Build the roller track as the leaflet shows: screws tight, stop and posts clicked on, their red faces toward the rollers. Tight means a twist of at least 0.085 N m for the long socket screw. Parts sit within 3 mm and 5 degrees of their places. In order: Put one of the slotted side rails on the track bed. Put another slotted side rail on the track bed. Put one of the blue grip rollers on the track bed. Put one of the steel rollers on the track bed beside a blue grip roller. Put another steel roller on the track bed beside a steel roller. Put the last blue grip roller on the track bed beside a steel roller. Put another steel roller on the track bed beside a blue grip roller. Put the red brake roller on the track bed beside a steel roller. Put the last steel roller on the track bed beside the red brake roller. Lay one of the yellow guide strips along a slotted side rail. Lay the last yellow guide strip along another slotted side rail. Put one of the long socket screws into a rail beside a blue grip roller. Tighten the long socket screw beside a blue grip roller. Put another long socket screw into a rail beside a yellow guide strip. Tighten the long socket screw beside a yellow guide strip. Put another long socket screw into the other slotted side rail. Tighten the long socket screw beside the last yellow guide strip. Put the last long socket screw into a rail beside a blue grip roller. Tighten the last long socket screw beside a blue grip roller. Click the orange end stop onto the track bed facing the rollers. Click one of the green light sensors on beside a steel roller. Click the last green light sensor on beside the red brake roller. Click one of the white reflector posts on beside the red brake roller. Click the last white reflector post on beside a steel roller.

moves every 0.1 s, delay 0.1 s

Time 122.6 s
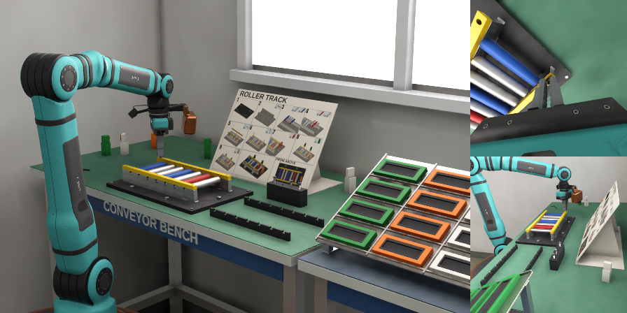C514 R435652846500600501479499598008

R500500499500568500500
R500500499499569500500
R500500499499569500500
R500501499499569500500
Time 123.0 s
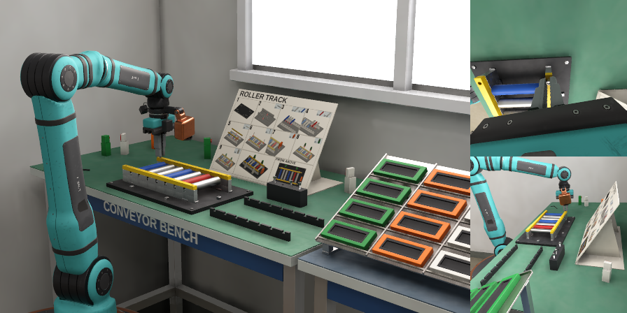C514 R435652846500600501564499577008

R500500499500568500500
R500500499500567500510
R500500499500552500509
R499501499500530500500
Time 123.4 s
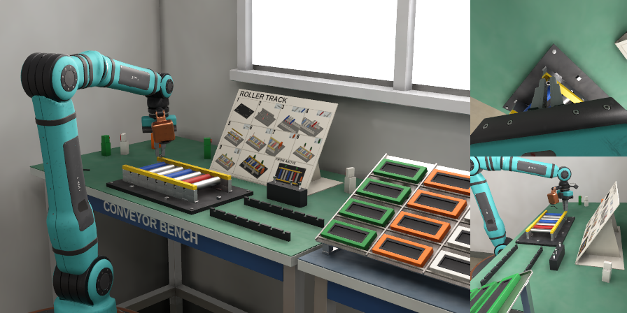C514 R435652846500600500600499506010

R499500499500511500500
hold
R500498499500484500500
R500497499500461500500
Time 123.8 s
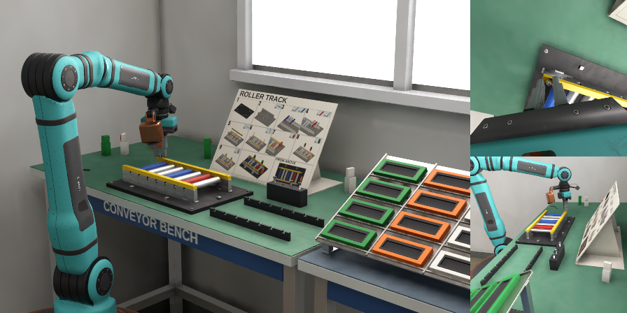C514 R435652846501600500598499480017

R499497499500441500500
R499498499500433500500
R499498499500431500500
R500499499500430500500
